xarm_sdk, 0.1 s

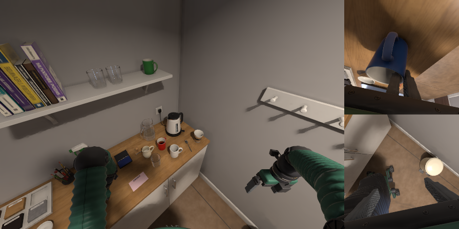R 324 -406 339, 0 0 -100, 0 -100 0, 110. L 313 456 82, -49 41 -77, -64 -77 0, 10. Base. Head 0 38. Camera 120 0 931, 79 0 -61, 0 -100 0
right.set_servo_cartesian([323.7, -406.3, 338.9, -180.0, 0.1, 0.0])
right.set_gripper_position(850)
left.set_servo_cartesian([313.1, 456.4, 82.1, -179.9, 39.6, -39.8])
left.set_gripper_position(81)
base.move(0.0, 0.0, 0.0)
head.move(0.1, 37.7)

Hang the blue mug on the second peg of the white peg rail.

right.set_servo_cartesian([323.8, -406.4, 338.9, -180.0, 0.1, 0.0])
left.set_servo_cartesian([310.8, 454.5, 108.8, -180.2, 39.8, -40.1])
left.set_gripper_position(3)
base.move(0.0, -0.2, 0.0)
head.move(0.0, 37.7)
